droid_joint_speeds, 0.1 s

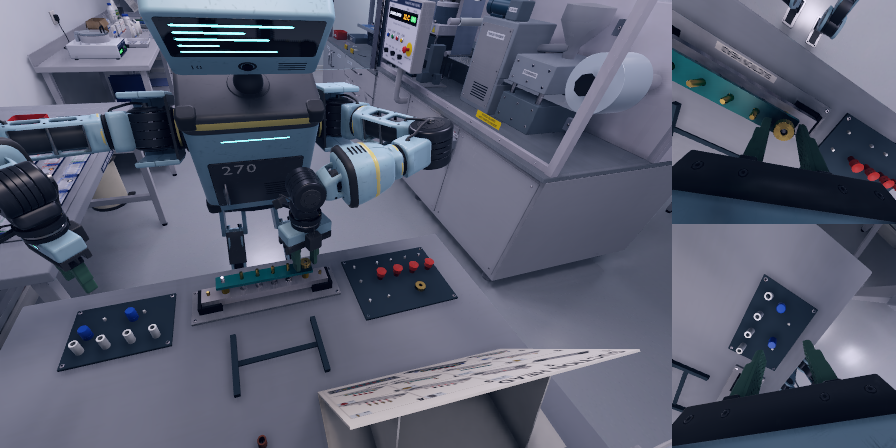R joints 135 77 -100 119 -82 95 -92, 410 -382 152, 0 0 -100, -71 -70 0, 52. L joints 127 25 -101 113 -84 80 104, 420 66 94, 0 -1 -100, -30 95 0, 35. Torso joints 409. Base. Camera 947 -57 657, -73 27 -63, 30 95 6

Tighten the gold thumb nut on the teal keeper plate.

[0.01, 0.00, 0.01, 0.00, 0.01, 0.01, 0.00, 0.53, 0.04, 0.02, -0.02, 0.05, -0.03, -0.04, 2.11, 0.68, -0.002, 0.000, 0.000, 0.00]
